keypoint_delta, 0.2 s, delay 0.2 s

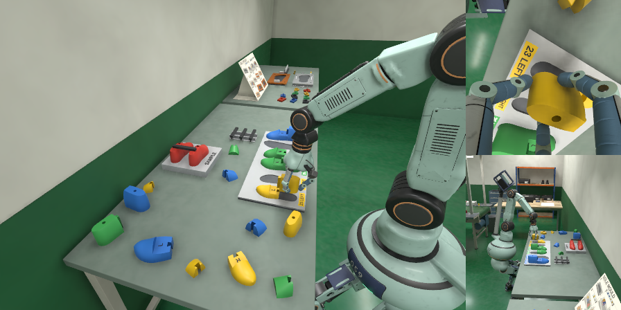R 203 530 634, -4 100 1, -95 -4 29, 39, tips 0 -24 146, 25 15 146, -25 14 147. Base. Camera 598, -1 54 84, 100 1 0

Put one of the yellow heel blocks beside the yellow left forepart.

R502506501486500504515501496t500511495i480491492m521491491 B500500500
